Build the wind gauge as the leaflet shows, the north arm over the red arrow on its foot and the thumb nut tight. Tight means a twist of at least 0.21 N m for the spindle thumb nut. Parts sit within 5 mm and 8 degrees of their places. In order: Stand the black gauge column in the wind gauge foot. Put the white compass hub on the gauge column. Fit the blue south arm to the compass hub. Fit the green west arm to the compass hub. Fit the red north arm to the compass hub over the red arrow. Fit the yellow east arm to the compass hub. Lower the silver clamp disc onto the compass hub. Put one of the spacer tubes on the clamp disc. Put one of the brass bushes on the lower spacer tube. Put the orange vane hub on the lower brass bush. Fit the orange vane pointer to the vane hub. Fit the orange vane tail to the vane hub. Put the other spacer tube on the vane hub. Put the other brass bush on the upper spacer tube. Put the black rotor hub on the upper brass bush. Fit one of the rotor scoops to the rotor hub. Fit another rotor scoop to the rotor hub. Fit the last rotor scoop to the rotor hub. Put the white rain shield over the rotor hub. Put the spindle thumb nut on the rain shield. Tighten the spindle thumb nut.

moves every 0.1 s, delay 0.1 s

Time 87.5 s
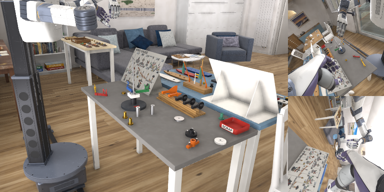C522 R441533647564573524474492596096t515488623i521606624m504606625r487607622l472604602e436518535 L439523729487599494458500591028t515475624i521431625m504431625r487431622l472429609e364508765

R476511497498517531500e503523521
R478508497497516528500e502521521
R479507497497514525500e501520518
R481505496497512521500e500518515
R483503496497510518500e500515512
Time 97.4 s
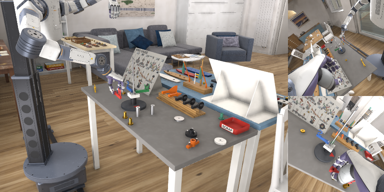C522 R465615564496600507587500549011t515532624i521558626m504557625r487554622l472553609e388539495 L439523729487599494458500591028t515475624i521431625m504431625r487431622l472429609e364507765

R542499541500500499500
R539500544500499499500
R535504542501499499500e535516535
R530508536501498499500
R518514522
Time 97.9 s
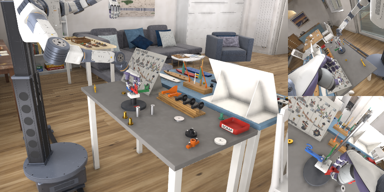C522 R486616584496600509587499549011t515532624i521558626m504557625r487554622l472553609e406550511 L439523729487599494458500591028t515475624i521431625m504431625r487431622l472429609e364507765

R507516509
R500512501
hold
hold
R500500500
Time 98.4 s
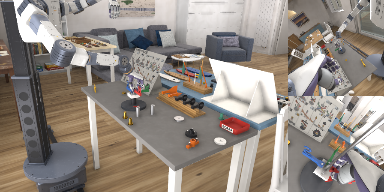C522 R489621588496600509586499550011t515532624i521558626m504557625r487554622l472553609e411553518 L439523729488599494458500591028t515475624i521431625m504431625r487431622l472429609e364507765

hold
hold
hold
R500500499500502499500
R501500499501503498500
R501501500501503498500
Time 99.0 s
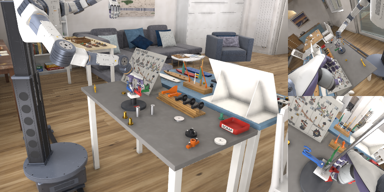C522 R489621588497600509587498549011t515532624i521558626m504557625r487554622l472553609e410554518 L439523729487599494458500591028t515475624i521431625m504431625r487431622l472429609e364507765

R501501500
R500502500
R501503499
R500504500
R500504501
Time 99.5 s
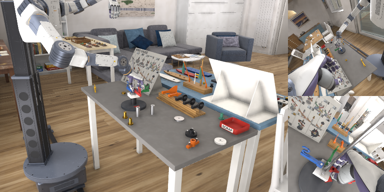C522 R490622588499599510588496547011t515532624i521558626m504557625r487554622l472553609e409555518 L439523729487599494458500591028t515475624i521431625m504431625r487431622l472429609e364507765

hold
hold
hold
hold
hold
R500505500
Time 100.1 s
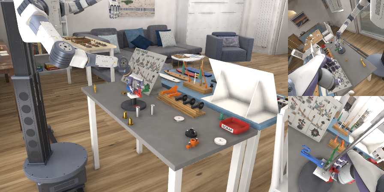C522 R490623588499599510588496547011t515532624i521558626m504557625r487554622l472553609e409555518 L439523729487599494458500591028t515475624i521431625m504431625r487431622l472429609e364507765

R500510500
R499509500
Ri499489496m500498499
hold
hold
Rt500508498i500494498m500499500r500499499
